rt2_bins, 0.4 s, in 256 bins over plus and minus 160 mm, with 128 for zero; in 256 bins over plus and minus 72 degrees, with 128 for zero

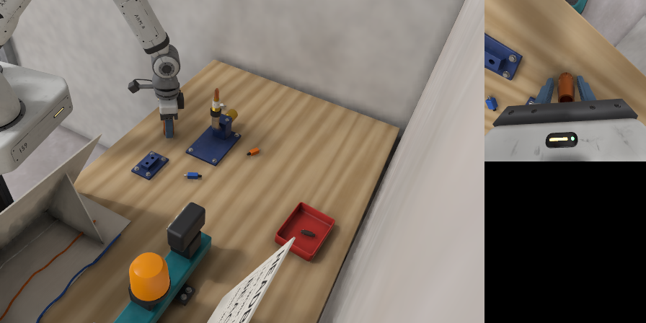R 459 209 24, 0 0 -100, -47 88 0, 46. Base. Camera 873 -671 852, -15 70 -70, 96 28 8

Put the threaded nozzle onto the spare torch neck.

0 128 129 128 128 128 128 240 128 128 128
